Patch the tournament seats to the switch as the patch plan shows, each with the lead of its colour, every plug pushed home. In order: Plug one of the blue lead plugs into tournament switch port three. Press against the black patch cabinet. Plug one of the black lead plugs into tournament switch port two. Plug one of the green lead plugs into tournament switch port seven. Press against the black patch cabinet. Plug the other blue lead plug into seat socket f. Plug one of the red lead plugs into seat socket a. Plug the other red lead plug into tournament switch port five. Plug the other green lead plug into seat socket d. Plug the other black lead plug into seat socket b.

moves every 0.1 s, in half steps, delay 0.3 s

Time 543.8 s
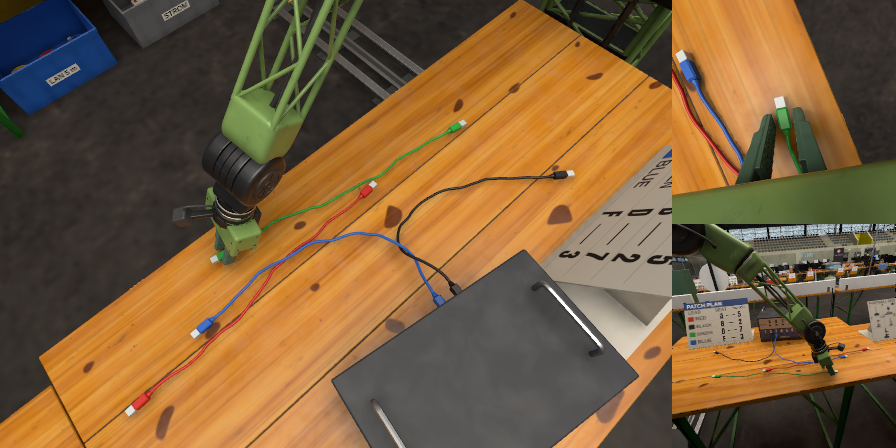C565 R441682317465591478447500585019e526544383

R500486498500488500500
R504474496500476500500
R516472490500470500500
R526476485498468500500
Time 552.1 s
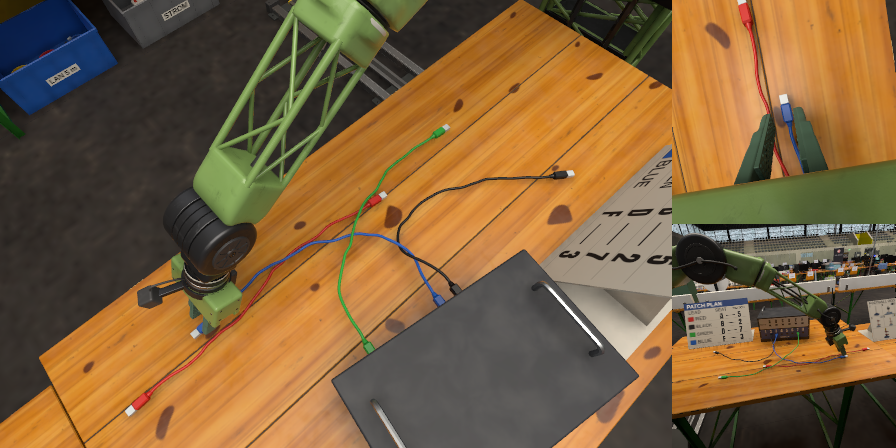C565 R438676285470591470430500571025e530563372

R498518498
R500512498
R502508500
hold
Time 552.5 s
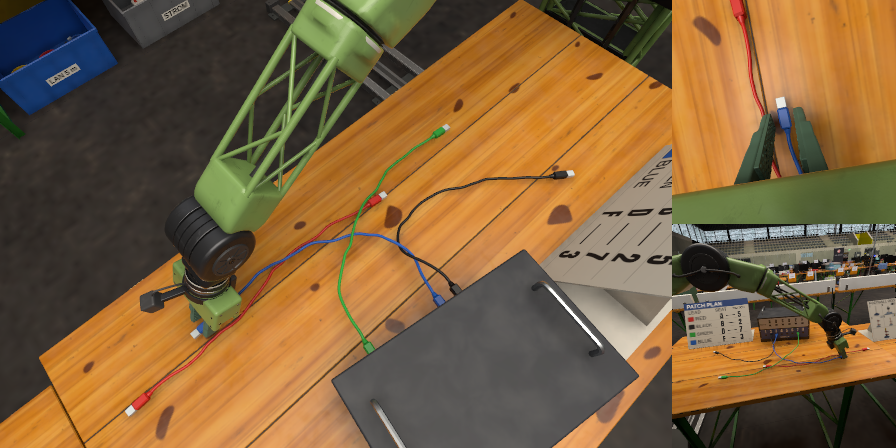C565 R437681284470591470430500571025e529568372

hold
hold
R500500500500500500482
hold
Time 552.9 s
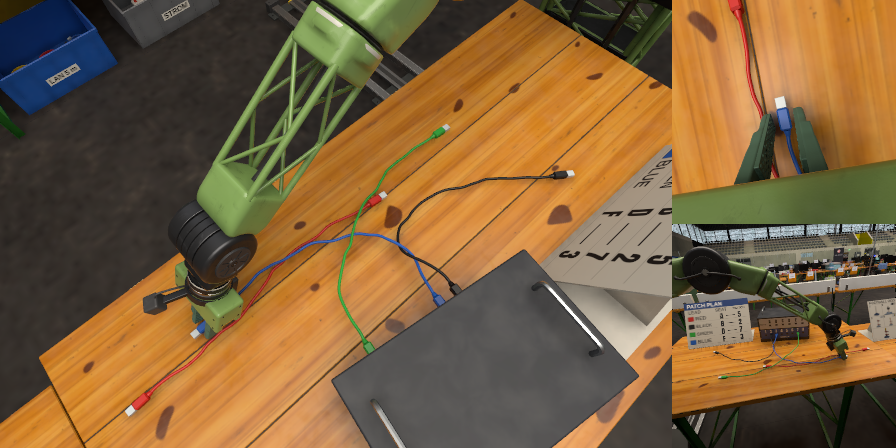C565 R437683284470591470430500571025e529570371

hold
hold
hold
hold
R500492500500494500500
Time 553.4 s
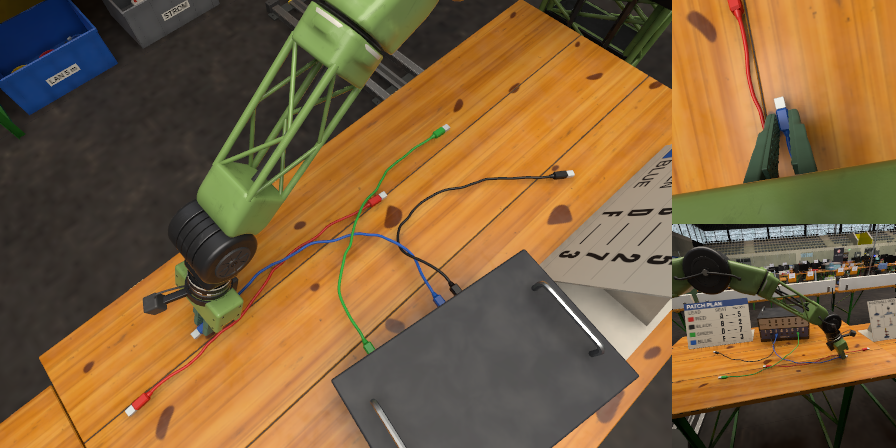C565 R437683284470591470430500571014e529570371

R502476498500482500500
R512462498500470500500
R526452497500462500500
R534454497500462498500
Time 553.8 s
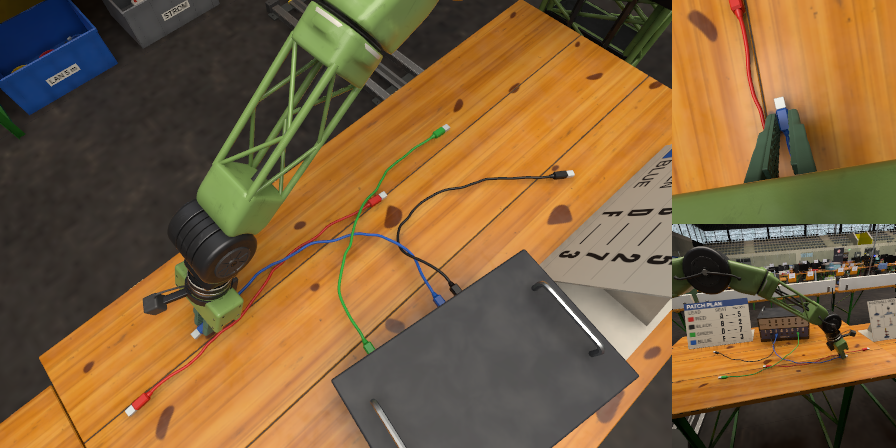C565 R437682284470591470428500570013e529569372

R534464497500468498500
R524478499500478498500
R510490498
hold
